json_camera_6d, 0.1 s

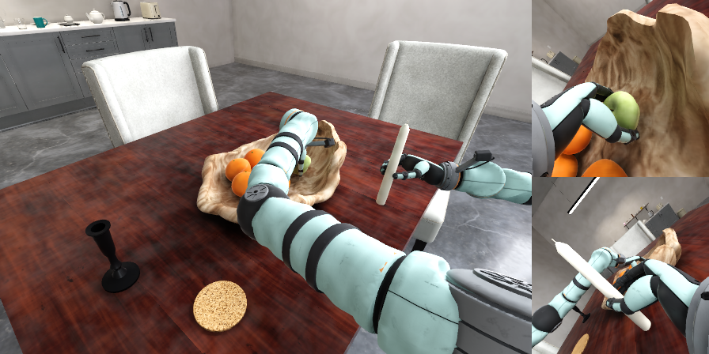R 275 -13 606, -90 24 -36, -43 -53 73, 15, tips 13 22 105, 18 50 105, 4 50 105. L 98 -30 835, 9 82 56, 8 56 -82, 46, tips 13 -8 104, 17 -70 105, 3 -64 105. Camera 496, 0 -83 -56
{"right": {"position": [0.275, -0.013, 0.606], "rotation": [0.019, -0.815, -0.579, -0.433, -0.528, 0.730], "gripper": 0.015, "thumb": [0.013, 0.022, 0.105], "index": [0.018, 0.050, 0.105], "middle": [0.004, 0.050, 0.105]}, "left": {"position": [0.098, -0.030, 0.835], "rotation": [0.993, -0.115, 0.016, 0.079, 0.560, -0.825], "gripper": 0.046, "thumb": [0.013, -0.008, 0.104], "index": [0.017, -0.070, 0.105], "middle": [0.003, -0.064, 0.105]}}

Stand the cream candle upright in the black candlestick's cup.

{"right": {"position": [0.275, -0.013, 0.606], "rotation": [0.021, -0.816, -0.578, -0.434, -0.528, 0.730], "gripper": 0.000, "thumb": [0.014, 0.032, 0.102], "index": [0.018, 0.045, 0.104], "middle": [0.004, 0.045, 0.103]}, "left": {"position": [0.099, -0.028, 0.836], "rotation": [0.993, -0.113, 0.016, 0.077, 0.562, -0.824], "gripper": 0.031, "thumb": [0.012, -0.022, 0.103], "index": [0.017, -0.058, 0.104], "middle": [0.004, -0.055, 0.103]}}
